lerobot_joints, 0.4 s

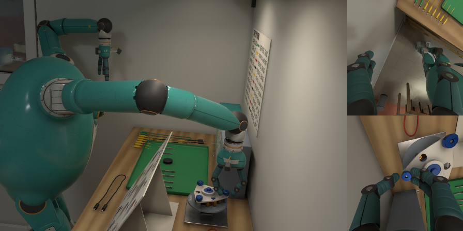R joints 100 80 -106 77 -69 69 46, 510 -460 100, 0 0 -100, -83 57 0, 23, tips 0 -21 146, 12 19 147, -12 20 147. L joints 85 122 -49 132 -56 95 -53, 253 376 298, 0 0 -100, 0 -100 0, 126, tips 0 75 145, 12 -74 147, -12 -74 147. Torso joints 471. Base. Camera -51 -1385 691, 34 89 -31, 94 -34 7
{"right_j1.pos": 99.9, "right_j2.pos": 79.8, "right_j3.pos": -106.4, "right_j4.pos": 77.0, "right_j5.pos": -68.9, "right_j6.pos": 69.0, "right_j7.pos": 45.9, "right_grip.pos": 18, "right_thumb_x.pos": 0.0, "right_thumb_y.pos": -20.8, "right_thumb_z.pos": 145.7, "right_index_x.pos": 11.5, "right_index_y.pos": 19.4, "right_index_z.pos": 147.0, "right_middle_x.pos": -11.5, "right_middle_y.pos": 19.5, "right_middle_z.pos": 146.7, "left_j1.pos": 84.7, "left_j2.pos": 122.4, "left_j3.pos": -49.5, "left_j4.pos": 132.1, "left_j5.pos": -55.8, "left_j6.pos": 95.4, "left_j7.pos": -53.0, "left_grip.pos": 100, "left_thumb_x.pos": 0.0, "left_thumb_y.pos": 75.1, "left_thumb_z.pos": 145.4, "left_index_x.pos": 11.5, "left_index_y.pos": -74.0, "left_index_z.pos": 146.6, "left_middle_x.pos": -11.5, "left_middle_y.pos": -74.0, "left_middle_z.pos": 146.6, "t1.pos": 471.2, "forward.pos": 0.0, "left.pos": 0.0, "turn_left.pos": 0.0}

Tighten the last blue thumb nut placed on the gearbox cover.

{"right_j1.pos": 98.7, "right_j2.pos": 80.2, "right_j3.pos": -103.7, "right_j4.pos": 77.6, "right_j5.pos": -70.4, "right_j6.pos": 70.1, "right_j7.pos": -2.0, "right_grip.pos": 19, "right_thumb_x.pos": 0.0, "right_thumb_y.pos": -20.3, "right_thumb_z.pos": 145.6, "right_index_x.pos": 11.5, "right_index_y.pos": 18.7, "right_index_z.pos": 146.9, "right_middle_x.pos": -11.5, "right_middle_y.pos": 19.0, "right_middle_z.pos": 146.7, "left_j1.pos": 84.9, "left_j2.pos": 122.6, "left_j3.pos": -49.3, "left_j4.pos": 132.1, "left_j5.pos": -55.7, "left_j6.pos": 95.5, "left_j7.pos": -53.0, "left_grip.pos": 100, "left_thumb_x.pos": 0.0, "left_thumb_y.pos": 75.1, "left_thumb_z.pos": 145.4, "left_index_x.pos": 11.5, "left_index_y.pos": -74.0, "left_index_z.pos": 146.6, "left_middle_x.pos": -11.5, "left_middle_y.pos": -74.0, "left_middle_z.pos": 146.6, "t1.pos": 470.5, "forward.pos": 0.0, "left.pos": -0.1, "turn_left.pos": 0.0}
